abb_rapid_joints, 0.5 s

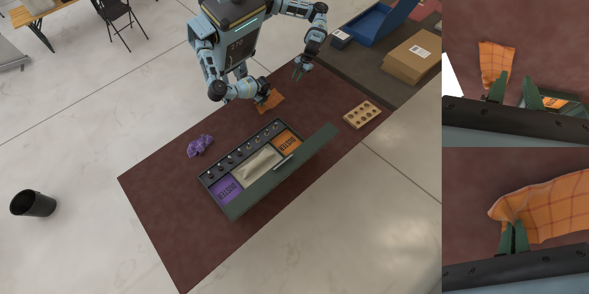R joints 86 26 -102 103 -110 73 -99, 390 -82 837, 0 3 -100, 0 100 3, 3. L joints 89 46 -83 106 90 -72 -33, 452 151 974, 0 -34 -94, 100 0 0, 28. Torso joints 494. Base. Camera 1022 -785 2036, -41 21 -89, 60 79 -9
T_ROB_R: MoveAbsJ [85.5,26.5,-102.0,103.3,-110.4,73.3,-98.7], vmax, fine, tool0;
T_ROB_R: g_MoveTo 3.1;
T_ROB_L: MoveAbsJ [89.5,46.1,-83.4,105.9,90.5,-72.4,-32.6], vmax, fine, tool0;
T_ROB_L: g_MoveTo 28.1;
Set_torso [493.7];
Set_base [0.0,0.0,0.0];

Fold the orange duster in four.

T_ROB_R: MoveAbsJ [86.6,25.5,-102.1,103.8,-110.0,75.6,-97.5], vmax, fine, tool0;
T_ROB_R: g_MoveTo 5.9;
T_ROB_L: MoveAbsJ [89.4,46.0,-83.5,105.8,90.5,-72.4,-32.6], vmax, fine, tool0;
Set_base [0.0,0.1,0.0];
